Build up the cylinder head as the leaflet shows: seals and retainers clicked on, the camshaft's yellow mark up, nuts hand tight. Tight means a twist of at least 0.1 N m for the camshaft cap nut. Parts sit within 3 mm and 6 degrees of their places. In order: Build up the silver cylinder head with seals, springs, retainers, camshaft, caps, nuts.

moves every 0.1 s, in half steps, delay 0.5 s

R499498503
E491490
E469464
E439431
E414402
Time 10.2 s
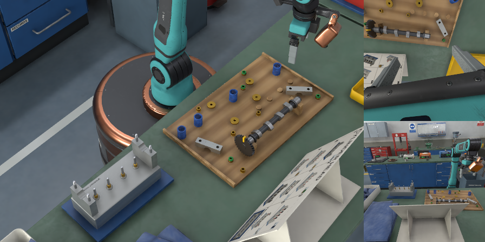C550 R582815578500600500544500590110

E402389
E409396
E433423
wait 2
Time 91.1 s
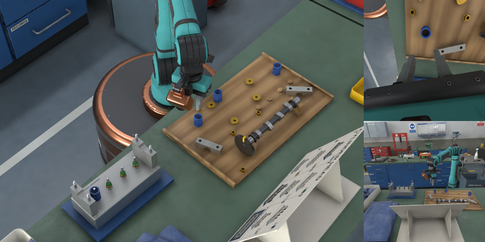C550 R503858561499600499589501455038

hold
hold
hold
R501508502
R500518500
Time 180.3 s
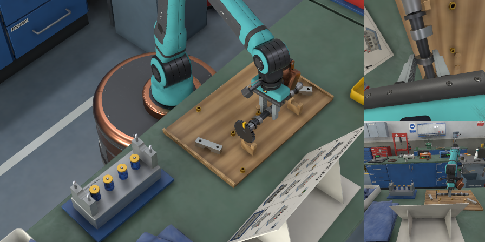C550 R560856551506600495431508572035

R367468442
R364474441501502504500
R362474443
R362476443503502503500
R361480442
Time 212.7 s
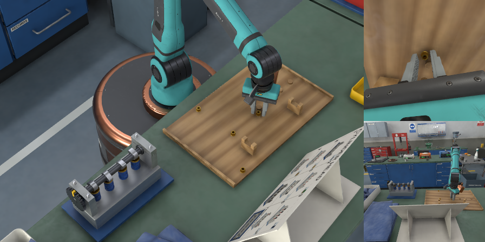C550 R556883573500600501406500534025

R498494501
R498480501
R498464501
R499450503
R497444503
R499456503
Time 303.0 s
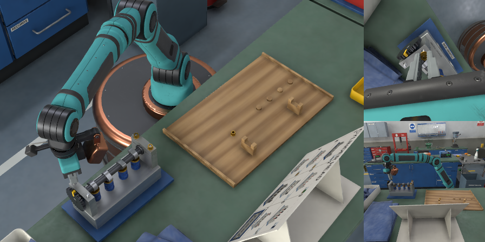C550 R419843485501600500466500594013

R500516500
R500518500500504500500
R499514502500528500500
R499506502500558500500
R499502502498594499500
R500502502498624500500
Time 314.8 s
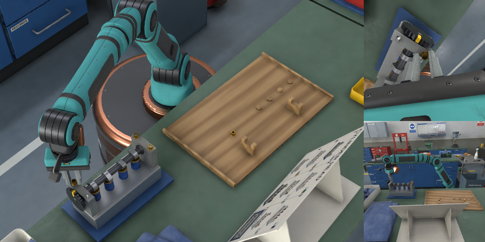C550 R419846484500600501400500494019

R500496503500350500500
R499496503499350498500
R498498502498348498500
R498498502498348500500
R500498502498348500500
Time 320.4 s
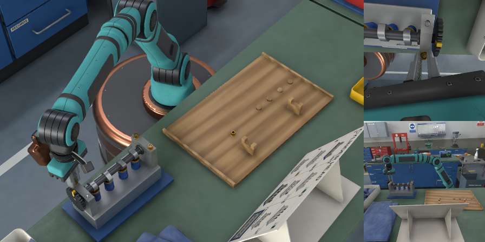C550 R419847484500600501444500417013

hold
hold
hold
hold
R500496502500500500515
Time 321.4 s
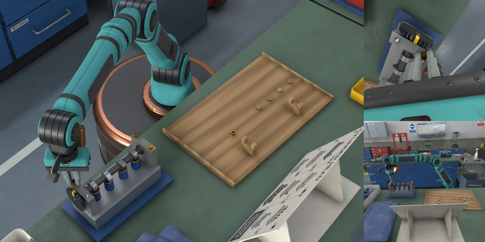C550 R419847484500600501400500504013

R498486502498454500500
R498484502500418500500
R500488502500388500500
R500494502500366500500
R499496502500356500500
R500496504500350500500
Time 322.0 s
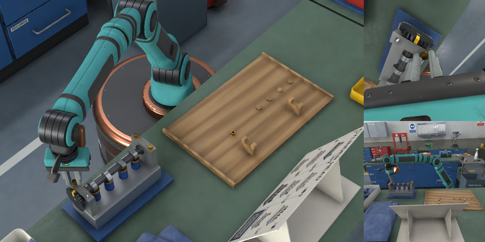C550 R419847484500600501400500502019

R500496503500350500500
R500496503500350500500
R499496503500350500500
R499498502500348500500
R500498504498348498500
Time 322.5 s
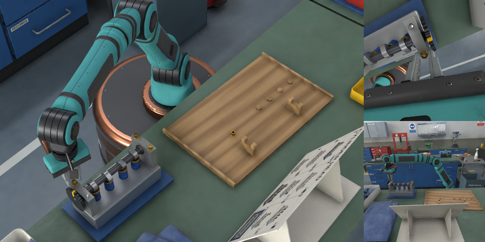C550 R419845484500600501423500436019

R499498504498348500500
R499496504498350499500
R498496503500350500500
R500498503500350500500
R500498503500348500500
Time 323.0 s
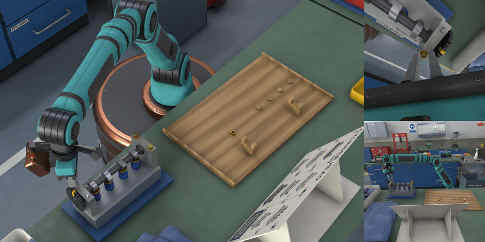C550 R420845484499600501514501401019

R499496503499348498500
R499496504500348498500
R498498504500348500500
R500498502500350500500
R499496502500350500500
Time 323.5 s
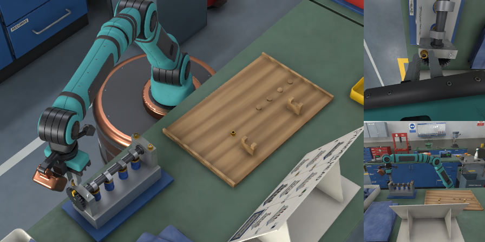C550 R420845484499600500592501460019

R499498502500350500500
R500498503500348500500
R499498503500348500500
R499500503500358500500
R498508502502374500500
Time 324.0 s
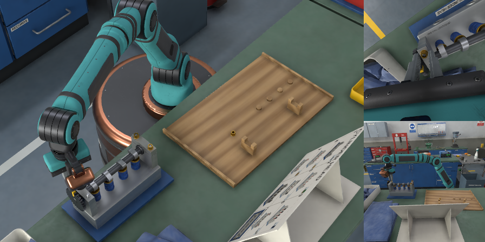C550 R420845484500600499582501558019

R500510502502404500500
R500508502500442500500
R499502502500472500500
R498498504
R498498504500498500482
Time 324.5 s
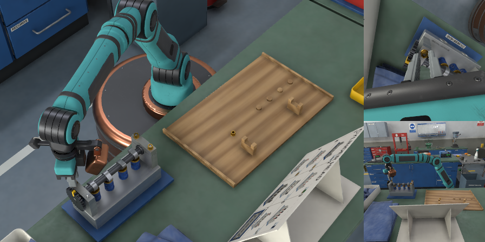C550 R420846484500600499494501600019

hold
hold
hold
R502496501500516500500
R502496501500542500500
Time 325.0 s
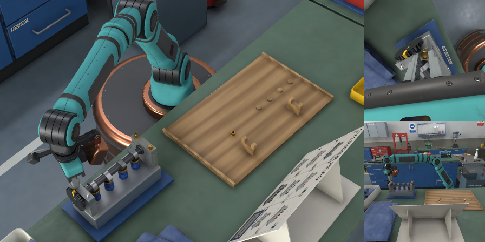C550 R420847484500600500454500589019

R502496501498578499500
R502496501498610499500
R501496503498632499500
R502496502498644500500
R502496502498650500500
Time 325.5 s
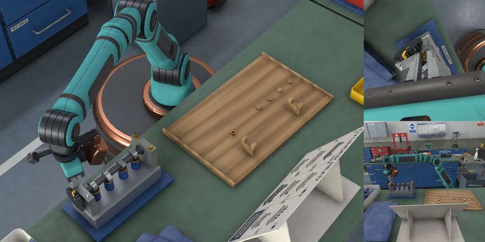C550 R419847484500600500457500590013

R500496502498652500500
R501496502498652501500
R501496502497652500500
R501496501497654500500
R502496501498654499500
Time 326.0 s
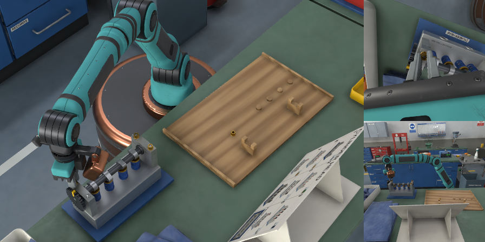C550 R420847485500600500531500595013

R502496501498654499500
R500496500500652500500
R500496502500652500500
R501496502500652500500
R501498502498654501500
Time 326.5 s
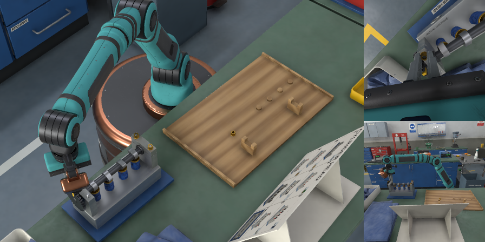C550 R420847484500600500597500523013

R501498502498654501500
R502498501500652500500
R502496501500652500500
R502496501500652500500
R500496502500654500500
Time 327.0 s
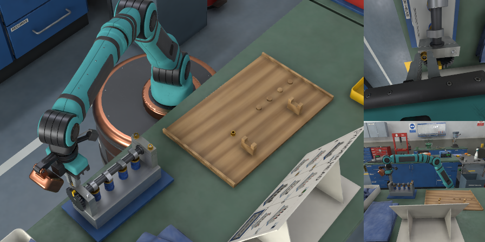C550 R420847484500600500570500429013

R500496502500654500500
R501496502500652500500
R501496502500652500500
R501496501500644500500
R500496500498630499500
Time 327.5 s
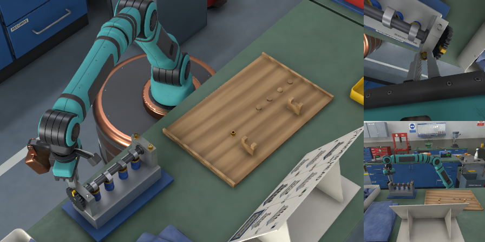C550 R420848484499600500476500403013

R500496500498602499500
R500496500498564500500
hold
hold
hold
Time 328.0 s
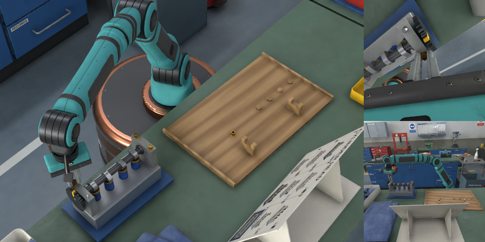C550 R419848484500600501405500468013

hold
hold
R500496500500502500515
R500496500500502500506
R500498502
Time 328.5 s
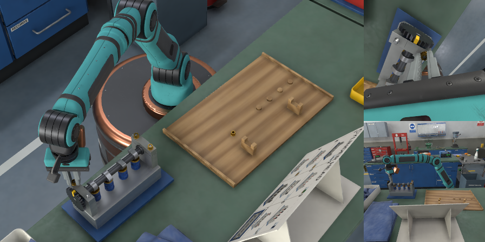C550 R419848484500600501400500503013

hold
R500492504498486500500
R500484504498460500500
R500480504500426500500
R498484504500392500500
R498490502500370500500
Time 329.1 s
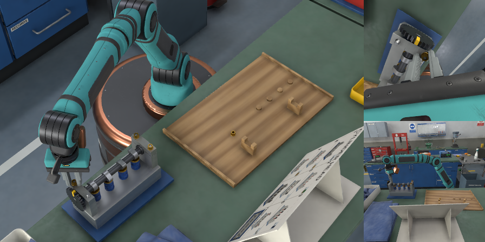C550 R419848484500600501400500504019

R498496501500356500500
R499496502500352500500
R500496503500350500500
R500496503500350500500
R499498503500348500500
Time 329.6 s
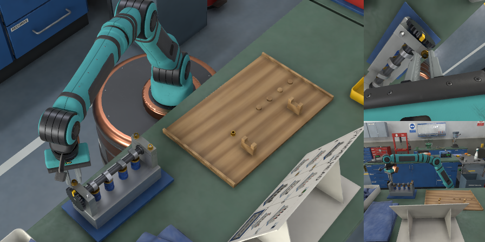C550 R420846484500600501404500473019

R499498504500348500500
R498498504500348500500
R500498504500350500500
R499498504498350499500
R499498502498350499500
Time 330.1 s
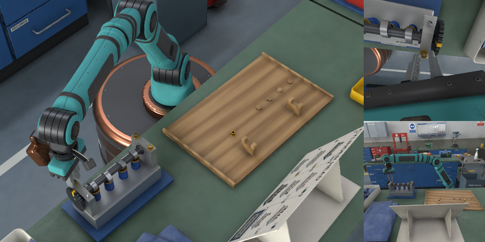C550 R420845484499600501470500405019

R497496503498348499500
R498496504500348500500
R499496503500348500500
R501496504500350500500
R500498502500350500500
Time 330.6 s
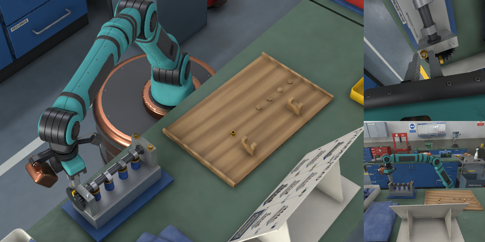C550 R420846484499600500565501424019

R500498502500350500500
R499498502500348500500
R498498503501348498500
R499496504501348499500
R498496504500350500500
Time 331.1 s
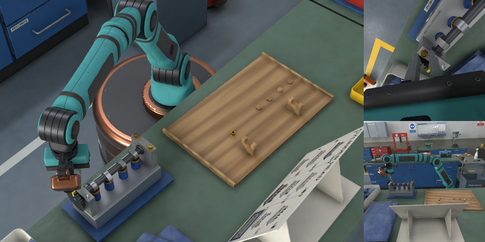C550 R420845484500600499599501517019

R499500503500356500500
R498508502500370500500
R498514502500396500500
R497512504500434500500
hold
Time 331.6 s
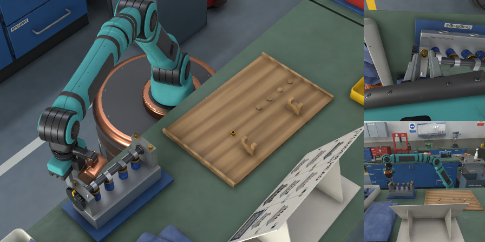C550 R420845484500600500537500593019

hold
R499498502500496500482
hold
hold
hold
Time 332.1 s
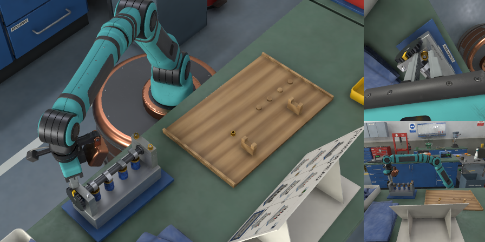C550 R419847484501600500458500591019

R499498502500512500500
R501498503500538500500
R501498503500572500500
R501498503500604500500
R499498502500628500500
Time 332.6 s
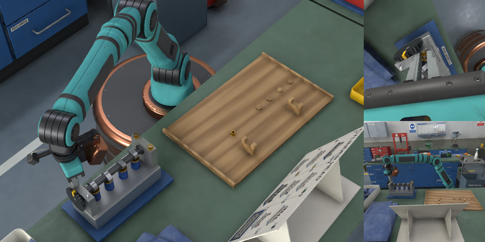C550 R419848484501600500453500588013

R500498502500640500500
R500496502500646500500
R500496502498648500500
R501496502498648501500
R501496502498648501500
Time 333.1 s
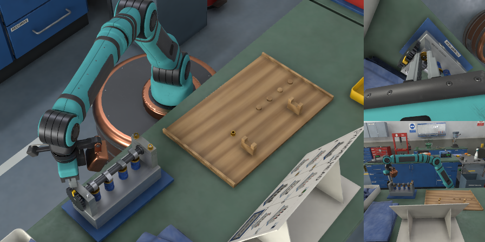C550 R419848485500600500490500600013

R500498500499648501500
R500496500497648501500
R499496502497648501500
R500496502498648500500
R500496502498648500500
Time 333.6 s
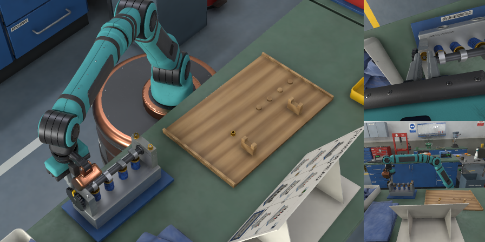C550 R420848485500600500577500563013

R500496500498648500500
R500496500500650500500
R500496500500650500500
R500496500500648500500
R499496502499648502500
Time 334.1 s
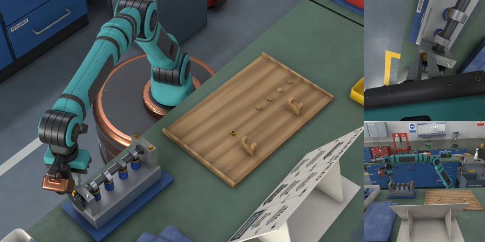C550 R420848484500600500595500469013

R499496502499638502500
R500496502500622502500
R500496502500588500500
R500496502500552500500
hold
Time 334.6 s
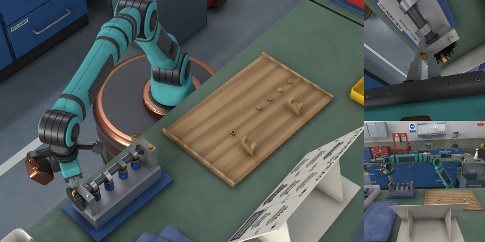C550 R420848484500600500525500403013

hold
hold
hold
R499498503499520498500
R499498503499544498500
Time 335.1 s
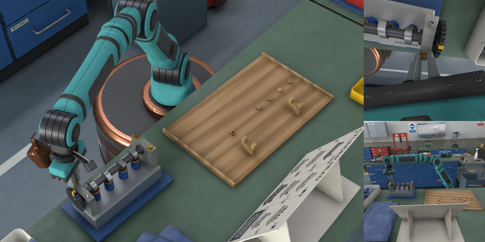C550 R420848484499600501460500409013

R499498503500574500500
R499496503500596500500
R500496503500610500500
R501496501500614500500
R502496501500604500500
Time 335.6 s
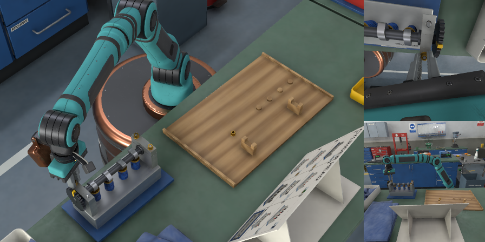C550 R420848484499600501453500412013

R501496503500588500500
R500496504500560500500
R501496504498540501500
hold
hold
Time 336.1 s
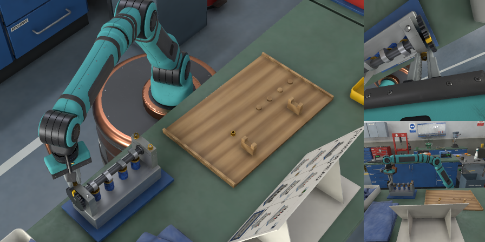C550 R419848484500600501409500458013

hold
hold
R501496506502500498515
R501496506500500498504
hold
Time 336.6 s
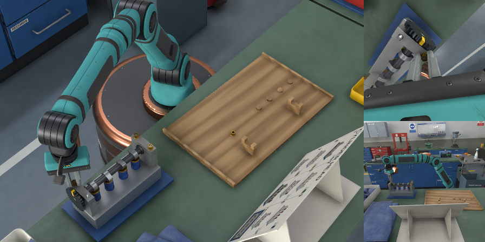C550 R419848484500600501401500487014

R498498502
R500494502
R500480502
R504460504
R519432514500498500500
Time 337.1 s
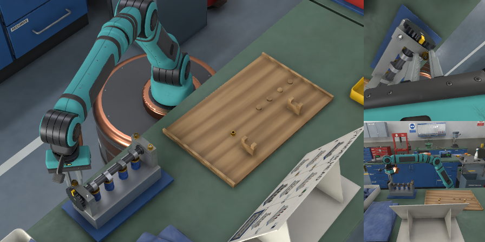C550 R420848484500600500401500490018

R541414529500494500500
R573428548500482500500
R599456566500466500507
R615484575500446500500
R620500575500430500500
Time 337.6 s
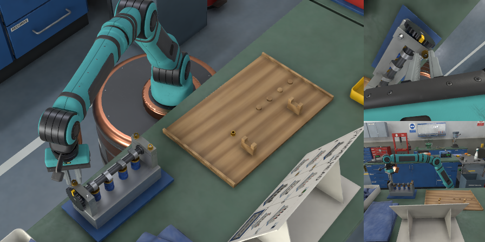C550 R420845484500600500401500490018

R617508572500420500500
R618512574500414500500
R617510575501412498500
R617510577501412498500
R615510577501412498500
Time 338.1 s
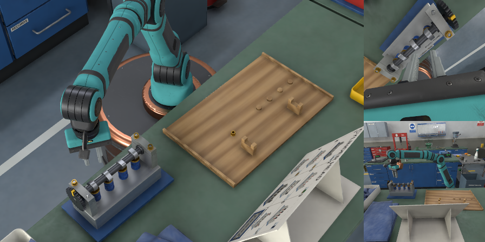C550 R436835494500600500405500470025

R614510577500412500500
R614510576500412500500
R617512575499412498500
R616514574499412498500
R617512574499412498500
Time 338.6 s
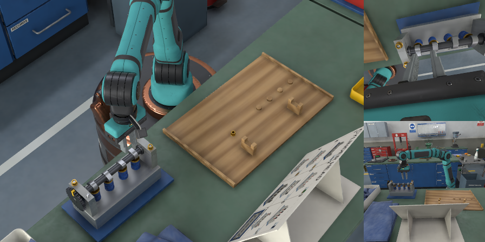C550 R459838508500600501436500423025

R616510576500412500500
R618510575500412500500
R619510574500412500500
R619510571500412498500
R618510573501414498500
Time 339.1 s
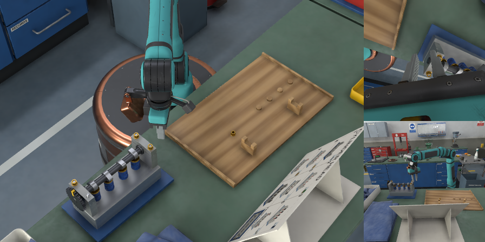C550 R482840521499600500491500400025

R616512573501414498500
R612524573501414498500
R606538570501414498500
R593562563500420497500
R581584554499430498500
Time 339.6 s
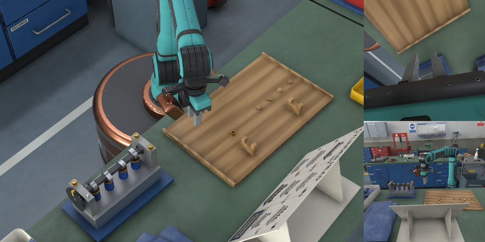C550 R506843535499600500549501413025

R560604539499448498500
R540612525499466498500
R522600513502482499500
R509580508
R504548505500496500500
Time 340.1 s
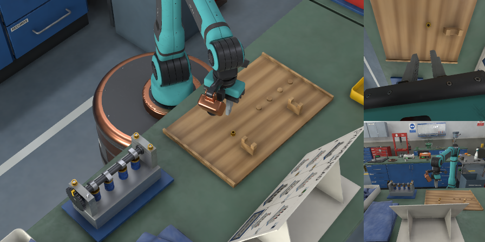C550 R527850549499600500588501453025

hold
hold
hold
hold
R501512502499506498500
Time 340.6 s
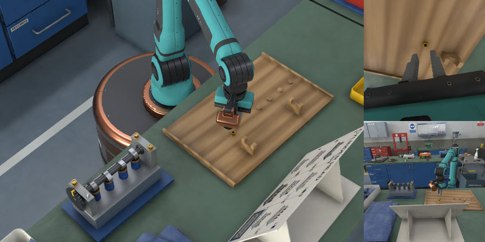C550 R534870552499600500596501472025

R501526502499514498500
R502540501500520500500
R503546501500522500500
R501546504
R501540504
R499528503
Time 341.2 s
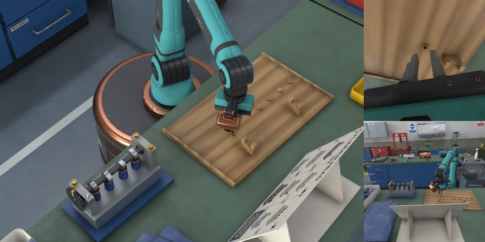C550 R534872552499600500596501472025

hold
R499504503
R499498503500500500475
hold
hold
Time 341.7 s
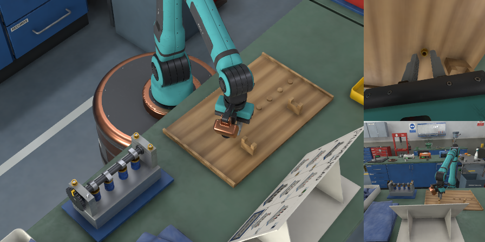C550 R534881552500600500592500461025

hold
R501494502
R501480502
R501462502
R501448502
